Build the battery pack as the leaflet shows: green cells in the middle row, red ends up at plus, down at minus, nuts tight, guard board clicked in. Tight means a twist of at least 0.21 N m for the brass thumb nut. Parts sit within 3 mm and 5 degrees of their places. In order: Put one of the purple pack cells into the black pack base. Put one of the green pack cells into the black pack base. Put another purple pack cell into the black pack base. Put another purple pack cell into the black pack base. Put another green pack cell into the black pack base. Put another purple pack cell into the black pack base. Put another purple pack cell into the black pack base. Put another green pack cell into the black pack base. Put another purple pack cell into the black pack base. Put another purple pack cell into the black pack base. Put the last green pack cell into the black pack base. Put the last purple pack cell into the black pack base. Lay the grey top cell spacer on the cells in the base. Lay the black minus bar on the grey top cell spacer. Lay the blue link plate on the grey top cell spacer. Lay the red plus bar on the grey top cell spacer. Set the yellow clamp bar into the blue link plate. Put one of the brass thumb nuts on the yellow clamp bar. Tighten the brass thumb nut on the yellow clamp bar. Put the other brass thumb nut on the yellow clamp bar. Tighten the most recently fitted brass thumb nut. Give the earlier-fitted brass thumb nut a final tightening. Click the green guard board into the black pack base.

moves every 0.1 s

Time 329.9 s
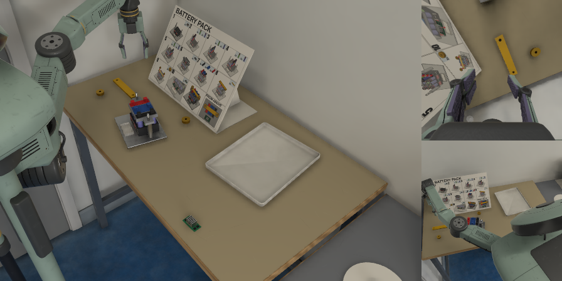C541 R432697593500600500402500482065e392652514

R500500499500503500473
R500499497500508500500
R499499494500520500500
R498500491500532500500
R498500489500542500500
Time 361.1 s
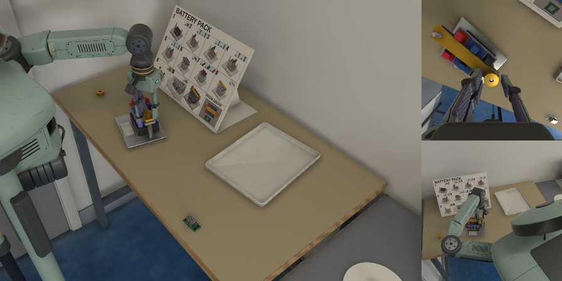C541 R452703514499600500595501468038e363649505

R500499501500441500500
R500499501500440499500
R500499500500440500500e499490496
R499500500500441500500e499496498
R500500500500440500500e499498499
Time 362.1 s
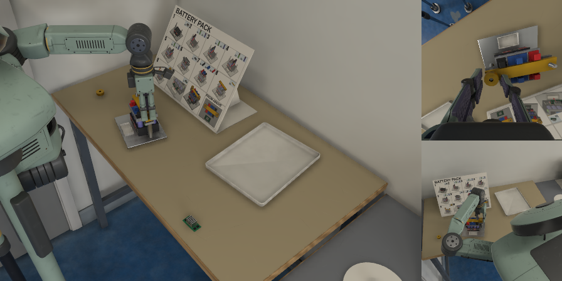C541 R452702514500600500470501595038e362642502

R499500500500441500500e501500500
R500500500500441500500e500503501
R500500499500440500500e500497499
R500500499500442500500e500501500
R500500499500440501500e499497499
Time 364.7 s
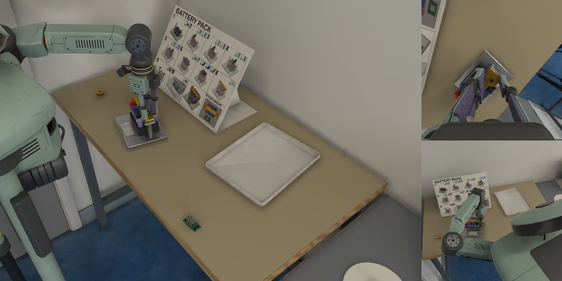C541 R452702514500600500454500411028e362642502

R499500501500557500500
R499500501500559500500
R500500501500560500500e501522507
R500500501500560500500
R500500501500559500500
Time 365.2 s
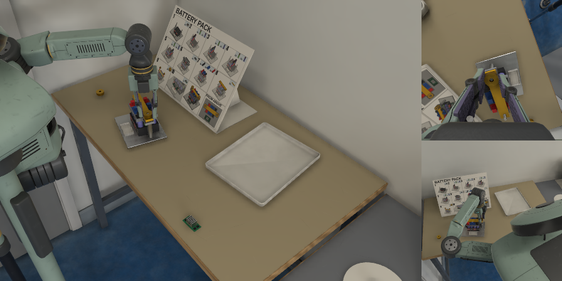C541 R452702514500600500400500499028e362652505

R500500501500559500500
R500500501500560500500e501502501
R500500501500559500500
R501500501500560500500e500503501
R501501501500560500500e501498500
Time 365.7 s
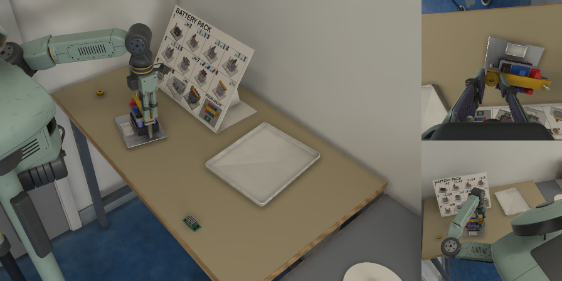C541 R452702514500600500453500588028e363656507

R501501501500560500500
R501501501500560500500e499496499
R501500501500559500500e499495499
R501500501500558500500
R501500501500560500500e500499500
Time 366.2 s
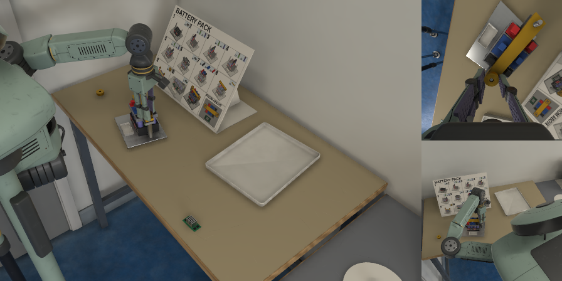C541 R452703514500600500558500582028e363656507

R501500500500560500500e500496499
R501500500500560500500
R501500500500559500500e500499500
R501500500500560500500e500498500
R500500500500559500500e500504501
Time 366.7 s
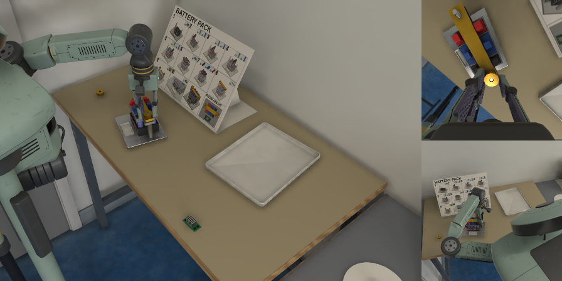C541 R452703514500600500599500486028e363656507

R500500500500560500500e499497499
R501500500500561500500
R501500500500554500500e501507502
R500500500500547500500
R500500500500531500515
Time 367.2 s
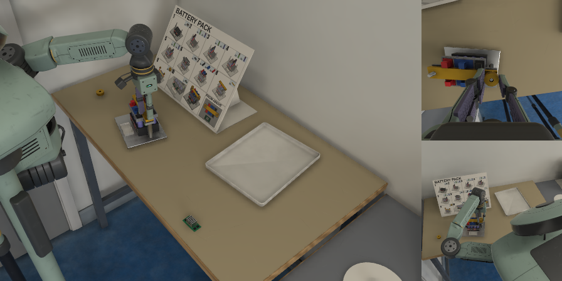C541 R452703514500600500540500408028e363658507

R500500500500514500510
hold
hold
R500500500500500500500
hold
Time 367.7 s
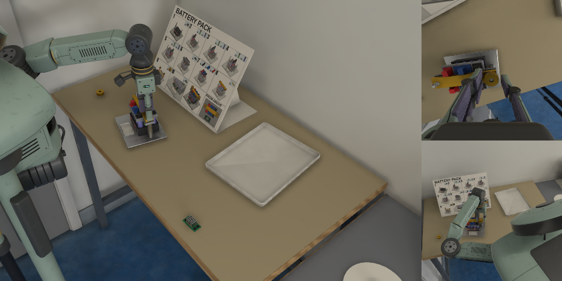C541 R452703514500600500528500404038e363659508

R500500500500493500500
R500500500500481500500
R500500500500467500500
R500500500500454500500
R500500501500445500500
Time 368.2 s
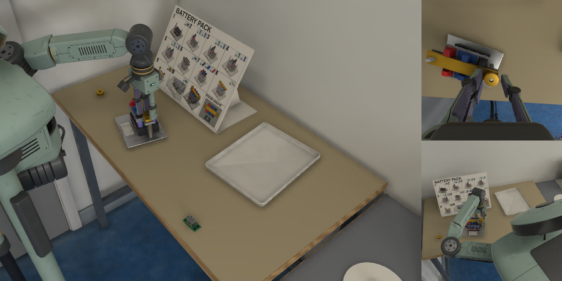C541 R452703514499600500574501433038e363656507

R500499501500444500500
R500499500500443500500
R501499500500444499500e498480493
R500500500500443500500
R500500501500444500500
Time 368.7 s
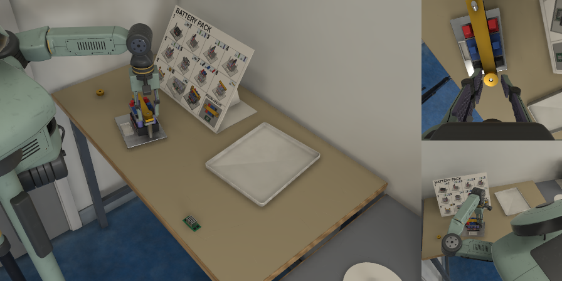C541 R452702514499600500595501532038e363646504

R500500501500444500500
R500500501500444500500e499497499
R499499500500444500500
R499500500500443500500e498502500
R499500499500444500500e498500499
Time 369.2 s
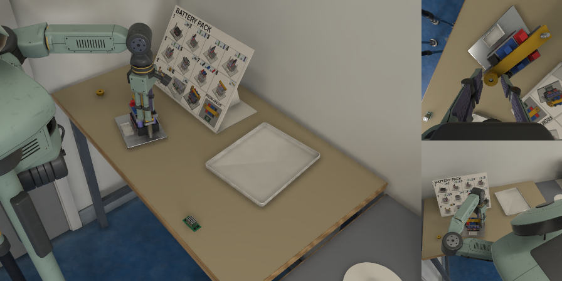C541 R452702514500600499521501598038e362642502

R500500499500445500500e499506502
R500499500500443500500e499502500
R500500500500443500500e499499499
R499500500500444500500e500501500
R500500500500444500500e500497499
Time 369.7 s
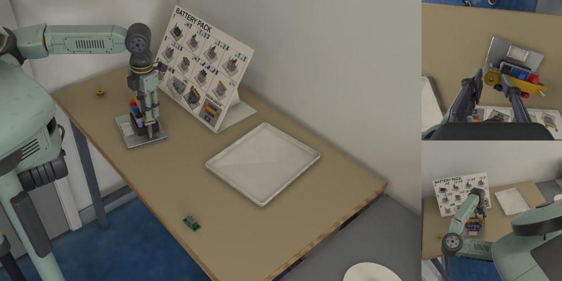C541 R451702514500600499426501567038e362643502

R500500500500444500500e499501500
R500500500500443501500e500497499
R500500499500443501500e500501501
R500500499500444500500e500500500
R500500499500445500500e499504501
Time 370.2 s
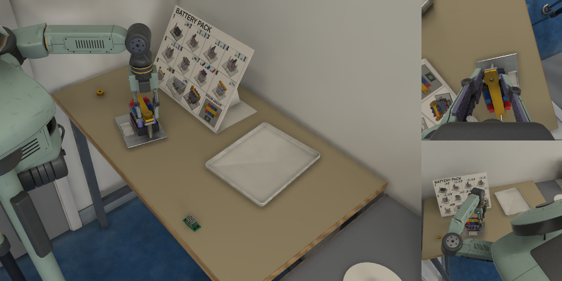C541 R451702514500600500405500469038e362642502

R500500499500443500500e500500500
R501500499500449500500
R500500500500459500500
R499500500500473500500
R500501500500488500500
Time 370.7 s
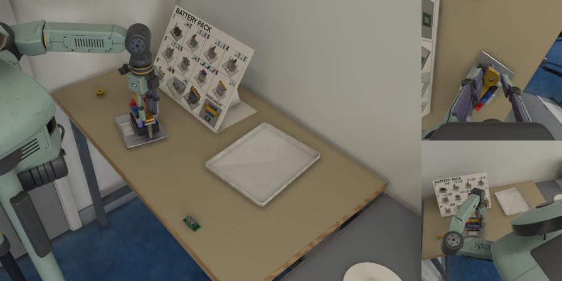C541 R451702514500600500450500414038e362638501

hold
R500500500
hold
hold
R500500500500500500462
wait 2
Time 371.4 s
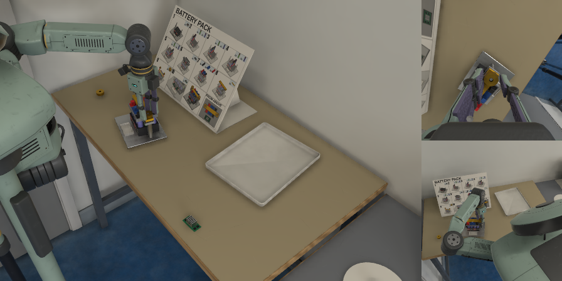C541 R452702514500600500450500413029e362638500

hold
hold
hold
R500500500500503500500
R500500500500514500500e500509503
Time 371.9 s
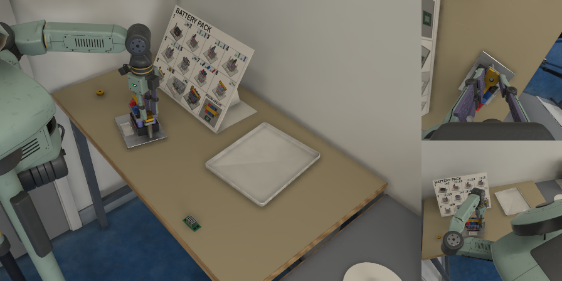C541 R452702514500600500447500415028e362638501

R500500500500527500500
R500500500500542500500
R500500501500553500500
R500500501500557500500
R500500501500558500500
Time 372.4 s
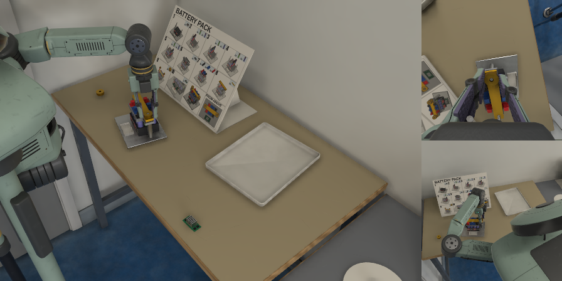C541 R452703514500600500401500486028e362647504

R500500501500559500500
R500500501500559500500e502521507
R500500501500559500500
R500500501500560500500e500507502
R500500501500560500500e500500500
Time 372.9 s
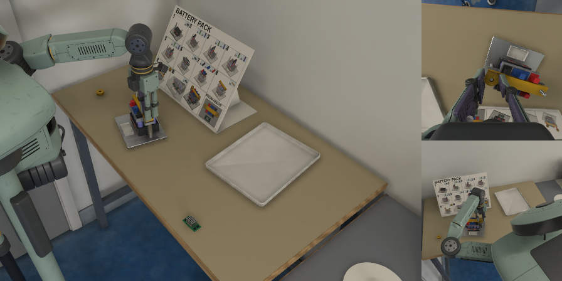C541 R452703514500600500443500582028e363655506

R500500501500559500500
R500500501500558500500e500500500
R501500500500559500500e500495499
R500500500500559500500
R500500500500558500500e499497499
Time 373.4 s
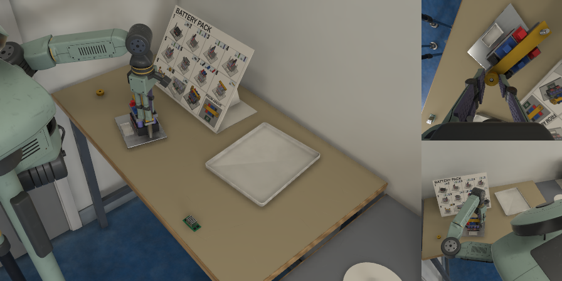C541 R452703514500600500545500589028e363656507

R500500500500559500500
R500500500500560500500e500504501
R500500500500559500500e500496499
R500500500500559500500
R500500500500559500500e501504501
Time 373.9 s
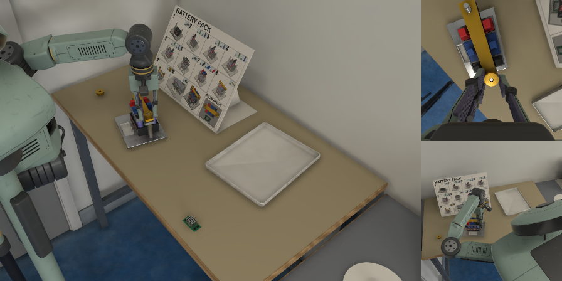C541 R452703514500600500600500500028e363656507

R500499500500558500500e500495499
R500500500500558500500
R500500500500557500500
R500500500500548500500
R500500500500536500500
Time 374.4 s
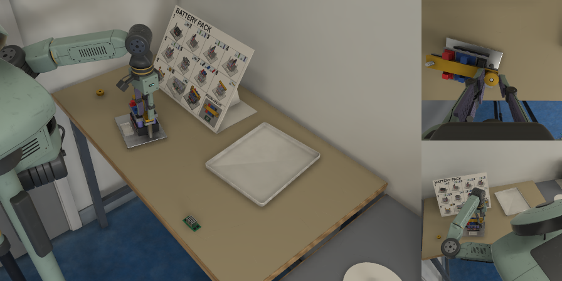C541 R452703514500600500557500418028e363659507

R500500500500520500500
hold
R500500500500501500500
hold
R500500500500500500514
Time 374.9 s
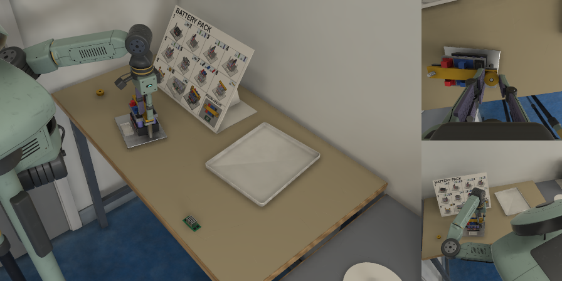C541 R452703514500600500547500412028e363660508

R500500500500500500510
hold
hold
R500499500
R500494500
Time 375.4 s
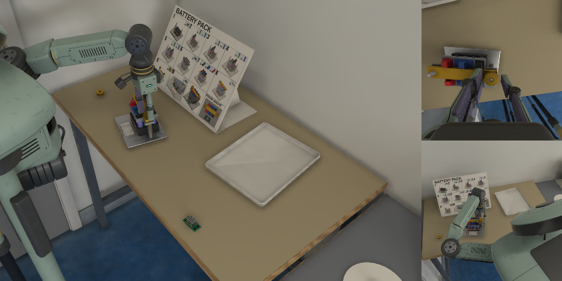C541 R452702514500600500547500412038e363660508

R499489500500498500500e500490498
R497487503500493500500e496478494
R494489508500485500503e493473491
R489493513500472500500e489479490
R485498517500461500500e486485489
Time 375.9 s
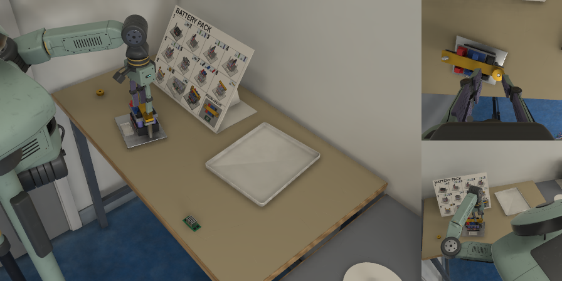C541 R448697518500600500571500430041e361651504

R483500521500454500500
R481500522500451500500
R482500521500452500500
R482500521500452500500
R482501521500451500500
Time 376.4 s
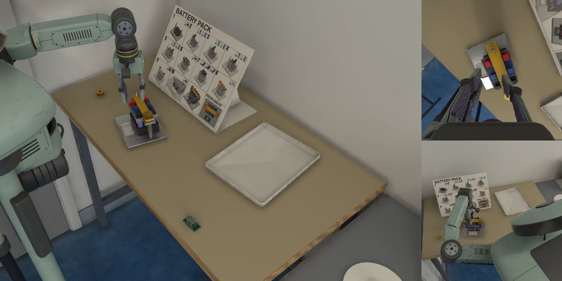C541 R437698530500600499598500522041e354644498

R482501521501451500500
R482500521501451500500
R483499521500450500500e493496494
R483499521500451500500e495503498
R483500522500451500500
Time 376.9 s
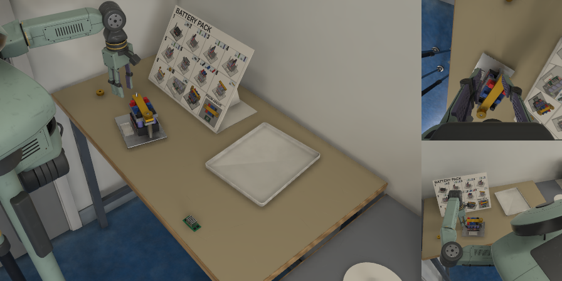C541 R429698540500600499551500586041e351642495

R482500522500450500500
R481499522501450501500e497499498
R482499522501452501500e497506501
R482501523500451500500
R482501522500450500500
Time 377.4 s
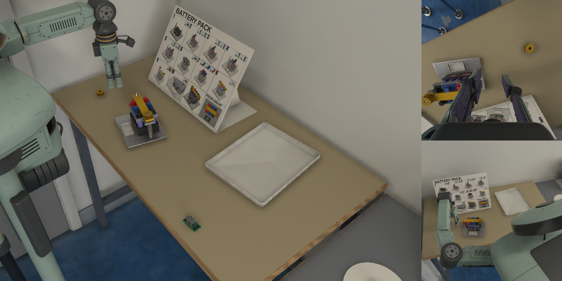C541 R419698552500600499462501593041e350642495

R482500521501450500500
R483499521501451500500e500503501
R482499522500451500500e500508503
R482501521500452500500
R481504521500451501500
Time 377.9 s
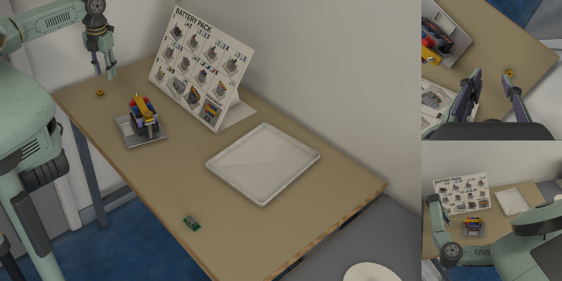C541 R409698564501600500404501527041e350642495

R482512522500450501500
R484522523501452500500
R484529522501453500500
R483533519501456500500
R487532513500468500500
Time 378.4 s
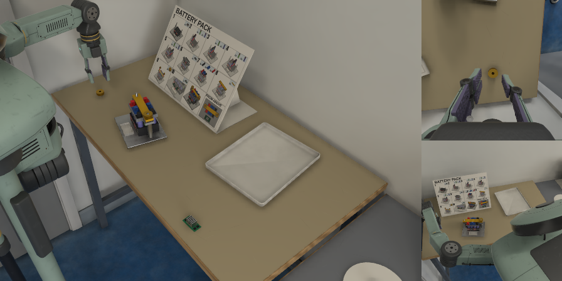C541 R400711575500600500416500445041e352645497

R491529509500479500500
R496519505501490500500
R499510501
R500504500
hold
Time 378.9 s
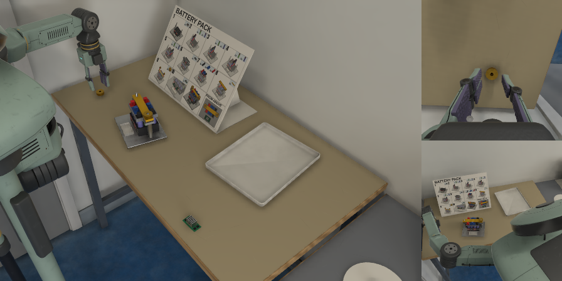C541 R398718576501600500424501435041e352649499

hold
hold
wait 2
R500503500
R500507499
R500512499
